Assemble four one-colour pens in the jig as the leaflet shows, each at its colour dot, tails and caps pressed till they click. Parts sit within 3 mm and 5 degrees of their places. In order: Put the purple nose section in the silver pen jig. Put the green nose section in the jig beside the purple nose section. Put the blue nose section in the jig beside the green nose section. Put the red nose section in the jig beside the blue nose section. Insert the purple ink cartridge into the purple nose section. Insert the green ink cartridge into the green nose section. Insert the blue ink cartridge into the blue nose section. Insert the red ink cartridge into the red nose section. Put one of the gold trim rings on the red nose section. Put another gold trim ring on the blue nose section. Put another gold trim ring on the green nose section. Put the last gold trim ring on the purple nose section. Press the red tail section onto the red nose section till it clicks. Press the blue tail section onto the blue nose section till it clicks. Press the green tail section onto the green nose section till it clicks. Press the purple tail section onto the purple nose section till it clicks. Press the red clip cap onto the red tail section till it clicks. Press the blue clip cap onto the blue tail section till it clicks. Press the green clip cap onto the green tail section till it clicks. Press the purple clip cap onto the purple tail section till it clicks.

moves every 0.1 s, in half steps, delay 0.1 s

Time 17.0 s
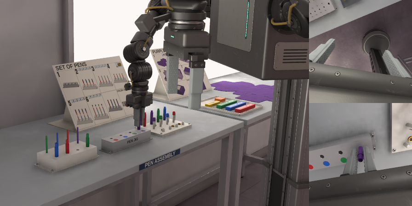C515 R487640691500600500564500577026e508525728 L513555457500600500471500596110e569459445

R500496500
R500482500
R500460498
R500434498
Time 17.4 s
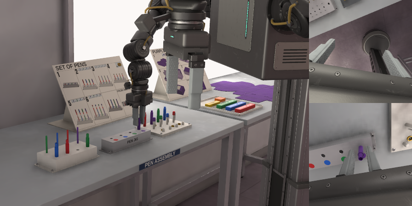C515 R487637691500600500564500577026e510523729 L513555457500600500471500596110e569459445

R495420493
R476434468
R451460440
R435484421
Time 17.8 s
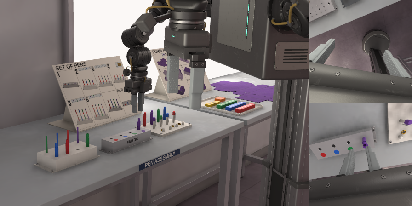C515 R483624686500600500564501577026e509521729 L513555457500600500471500596110e569459445

R427496413
R427500411
R429500411e404508424
R433498414e412504422
